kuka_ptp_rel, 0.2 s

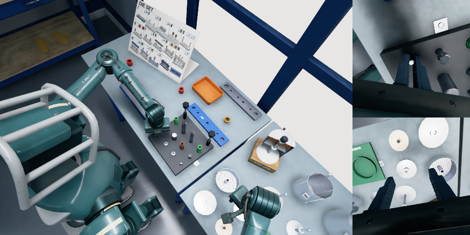R joints 114 75 -94 103 -79 107 -150, 401 -398 1056, 0 0 -100, 0 100 0, 62. L joints 94 27 -102 115 89 -79 -33, 369 58 887, 1 0 -100, 86 -51 1, 9. Torso joints 359. Base. Camera 191 -316 1808, 29 38 -88, 80 -60 1

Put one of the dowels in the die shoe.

L: PTP_REL {A1 0.62, A2 0.15, A3 0.65, A4 0.19, A5 0.86, A6 -0.64, A7 -0.08}
L: GRIP(0.0)
